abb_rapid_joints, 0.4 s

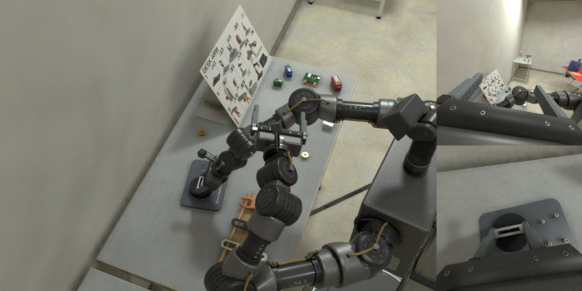R joints 87 -11 -109 54 -50 -17 -44, 696 93 47, 54 18 -82, 32 -95 0, 54. L joints 102 50 -32 131 -57 7 -55, 403 119 604, 42 -91 -7, -90 -40 -15, 110. Torso joints 691. Base. Camera 33 987 1657, 34 -52 -78, -86 -51 -3
T_ROB_R: MoveAbsJ [87.3,-11.2,-109.0,53.6,-49.7,-17.3,-44.0], vmax, fine, tool0;
T_ROB_R: g_MoveTo 54.0;
T_ROB_L: MoveAbsJ [102.0,50.0,-32.0,130.6,-56.8,6.7,-54.7], vmax, fine, tool0;
T_ROB_L: g_MoveTo 110.0;
Set_torso [691.0];
Set_base [0.0,0.0,0.0];

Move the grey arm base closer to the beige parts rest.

T_ROB_R: MoveAbsJ [88.0,-10.7,-108.5,55.2,-50.4,-17.8,-43.2], vmax, fine, tool0;
T_ROB_R: g_MoveTo 43.9;
T_ROB_L: MoveAbsJ [102.3,50.0,-31.9,130.6,-56.9,6.6,-54.5], vmax, fine, tool0;
